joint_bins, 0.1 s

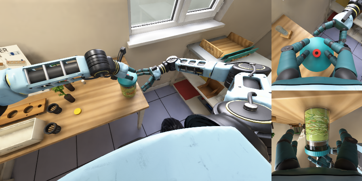R joints 58 70 -82 92 -25 58 -12, 456 -194 97, 5 92 -38, -100 6 1, 112, tips 19 -66 131, 19 66 131, -19 66 131, -19 -66 131. L joints 92 20 -92 108 -117 55 -45, 466 -121 195, 40 -54 -74, -80 -60 0, 35, tips 18 26 131, 19 -25 131, -19 -29 131, -19 30 131. Torso joints 732. Base. Camera 119 -28 559, 51 -20 -84, -37 -93 0

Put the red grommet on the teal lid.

128 128 128 128 128 128 128 255 128 128 128 128 128 128 128 128 128 128 128 128 129 128 129 128 130 129 127 81 128 128 128 128 128 128 128 130 128 128 126 128 128 128 128 128
